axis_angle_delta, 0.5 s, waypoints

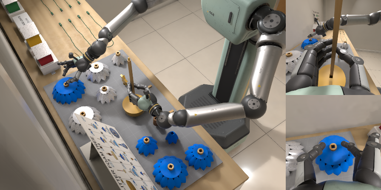R 856 -318 113, 86 -9 -50, -10 -99 0, 41, tips 0 -31 145, 23 95 135, 0 29 146, -23 98 133. L 632 -6 187, 8 -100 -1, -100 -8 0, 6, tips 0 14 144, 23 -9 146, 0 -9 146, -23 -9 146. Base. Camera 1007 752 1236, -30 -53 -80, -84 54 -5

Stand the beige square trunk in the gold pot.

right position: 0.0 0.0 0.0; gripper: 4.2; thumb: 0.0 0.0 0.0; index: 0.0 0.4 -0.4; middle: 0.0 0.0 0.0; ring: 0.0 0.5 -0.5
left position: 0.0 0.0 -0.3; rotation: -0.50 0.00 0.87 0.6; gripper: 0.0; thumb: 0.0 -2.1 -1.1; index: 0.0 1.1 -0.5; middle: 0.0 1.1 -0.5; ring: 0.0 1.2 -0.5
base: 0.0 0.0 0.0
